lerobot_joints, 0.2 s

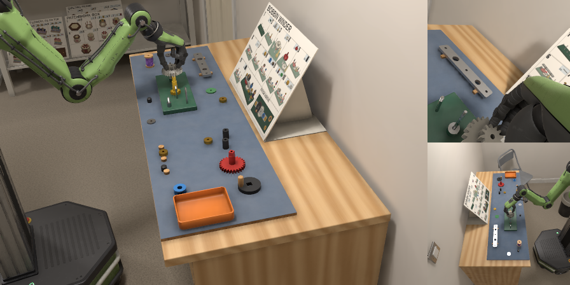R joints 25 -7 109 -97 -8, 565 -96 112, 0 4 -100, 99 16 0, 25, tips 15 24 124, 24 64 126, 6 63 125, -10 43 55. Torso joints 700. Base. Camera 185 -1546 780, 27 79 -55, 93 -37 -6
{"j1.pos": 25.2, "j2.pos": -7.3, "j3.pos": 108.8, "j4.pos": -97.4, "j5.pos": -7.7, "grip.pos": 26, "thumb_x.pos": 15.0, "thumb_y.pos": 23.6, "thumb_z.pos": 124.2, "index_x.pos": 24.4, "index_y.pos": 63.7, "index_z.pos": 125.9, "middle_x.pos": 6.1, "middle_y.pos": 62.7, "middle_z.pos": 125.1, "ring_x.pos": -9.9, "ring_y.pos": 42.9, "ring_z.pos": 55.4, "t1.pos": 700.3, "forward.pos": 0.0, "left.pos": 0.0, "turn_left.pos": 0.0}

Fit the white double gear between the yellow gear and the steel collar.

{"j1.pos": 23.9, "j2.pos": -7.5, "j3.pos": 107.8, "j4.pos": -95.1, "j5.pos": -7.9, "grip.pos": 10, "thumb_x.pos": 17.5, "thumb_y.pos": 37.6, "thumb_z.pos": 121.1, "index_x.pos": 22.4, "index_y.pos": 52.7, "index_z.pos": 122.6, "middle_x.pos": 6.1, "middle_y.pos": 60.4, "middle_z.pos": 124.4, "ring_x.pos": -9.9, "ring_y.pos": 42.9, "ring_z.pos": 55.3, "t1.pos": 700.3, "forward.pos": 0.0, "left.pos": 0.0, "turn_left.pos": 0.0}
